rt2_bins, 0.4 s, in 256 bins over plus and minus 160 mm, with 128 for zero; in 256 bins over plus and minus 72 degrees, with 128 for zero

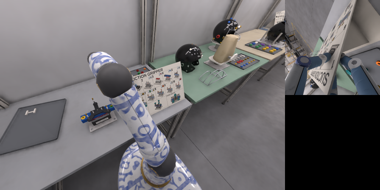R 465 -92 218, -38 -64 -67, 87 0 -49, 0, tips 0 -11 145, 5 2 146, -6 2 145. Base. Head -30 47. Camera 9 111 657, 59 -34 -73, -50 -87 0

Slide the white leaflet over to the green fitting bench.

0 128 113 128 128 128 128 242 128 128 128 128 128 128 128 128 128 128 128 128 128 128
